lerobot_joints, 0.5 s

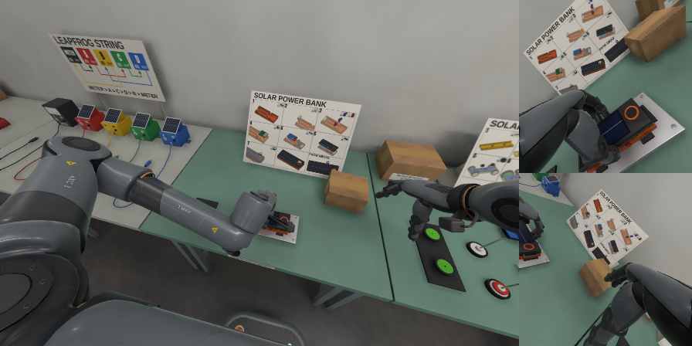R joints 107 118 -119 129 -92 38 -169, 437 -270 183, 0 0 -100, 94 34 0, 96, tips 17 -13 122, 29 106 123, 6 107 125, -18 107 121. L joints 64 58 -98 136 18 -77 106, 434 58 50, 0 1 -100, -100 4 0, 53, tips 17 -11 123, 27 -80 124, 6 -80 124, -14 -43 56. Torso joints 640. Base. Camera 128 17 594, 66 14 -74, 21 -98 0
{"right_j1.pos": 106.9, "right_j2.pos": 118.0, "right_j3.pos": -118.7, "right_j4.pos": 129.4, "right_j5.pos": -91.6, "right_j6.pos": 37.8, "right_j7.pos": -169.0, "right_grip.pos": 100, "right_thumb_x.pos": 16.9, "right_thumb_y.pos": -12.6, "right_thumb_z.pos": 122.0, "right_index_x.pos": 29.1, "right_index_y.pos": 106.0, "right_index_z.pos": 123.5, "right_middle_x.pos": 5.6, "right_middle_y.pos": 106.9, "right_middle_z.pos": 124.6, "right_ring_x.pos": -18.0, "right_ring_y.pos": 106.8, "right_ring_z.pos": 121.1, "left_j1.pos": 64.4, "left_j2.pos": 58.5, "left_j3.pos": -98.5, "left_j4.pos": 135.8, "left_j5.pos": 18.5, "left_j6.pos": -77.0, "left_j7.pos": 106.0, "left_grip.pos": 55, "left_thumb_x.pos": 16.7, "left_thumb_y.pos": -10.9, "left_thumb_z.pos": 123.5, "left_index_x.pos": 26.6, "left_index_y.pos": -79.9, "left_index_z.pos": 124.5, "left_middle_x.pos": 5.6, "left_middle_y.pos": -80.0, "left_middle_z.pos": 124.5, "left_ring_x.pos": -13.6, "left_ring_y.pos": -42.7, "left_ring_z.pos": 56.2, "t1.pos": 640.2, "forward.pos": 0.0, "left.pos": 0.0, "turn_left.pos": 0.0}

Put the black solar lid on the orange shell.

{"right_j1.pos": 107.1, "right_j2.pos": 118.2, "right_j3.pos": -118.5, "right_j4.pos": 129.5, "right_j5.pos": -91.4, "right_j6.pos": 38.1, "right_j7.pos": -169.1, "right_grip.pos": 100, "right_thumb_x.pos": 16.8, "right_thumb_y.pos": -12.6, "right_thumb_z.pos": 122.0, "right_index_x.pos": 29.1, "right_index_y.pos": 105.9, "right_index_z.pos": 123.5, "right_middle_x.pos": 5.6, "right_middle_y.pos": 106.9, "right_middle_z.pos": 124.6, "right_ring_x.pos": -18.0, "right_ring_y.pos": 106.8, "right_ring_z.pos": 121.1, "left_j1.pos": 65.6, "left_j2.pos": 58.6, "left_j3.pos": -99.7, "left_j4.pos": 136.0, "left_j5.pos": 18.4, "left_j6.pos": -76.2, "left_j7.pos": 106.5, "left_grip.pos": 39, "left_thumb_x.pos": 18.0, "left_thumb_y.pos": -27.6, "left_thumb_z.pos": 121.6, "left_index_x.pos": 25.7, "left_index_y.pos": -71.9, "left_index_z.pos": 123.5, "left_middle_x.pos": 5.6, "left_middle_y.pos": -72.2, "left_middle_z.pos": 123.4, "left_ring_x.pos": -13.4, "left_ring_y.pos": -42.8, "left_ring_z.pos": 56.2, "t1.pos": 638.4, "forward.pos": 0.0, "left.pos": 0.0, "turn_left.pos": 0.0}
